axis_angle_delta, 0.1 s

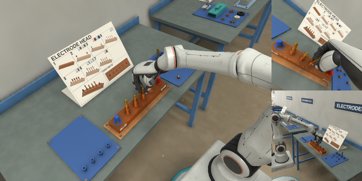R 562 11 94, 4 2 -100, 99 12 4, 5, tips 21 53 176, 34 78 178, 8 81 178, -15 61 79, -31 60 72. Base. Camera 46 449 826, 54 -41 -73, -66 -75 -7

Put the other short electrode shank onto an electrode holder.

position: 0.0 0.0 -0.1; rotation: -0.02 0.02 -1.00 1.0; gripper: 0.5; thumb: 0.0 -0.1 0.0; index: 0.0 0.2 0.0; middle: 0.0 0.1 0.0; ring: 0.0 0.1 0.0; little: 0.1 0.0 0.0
base: 0.0 0.0 0.0
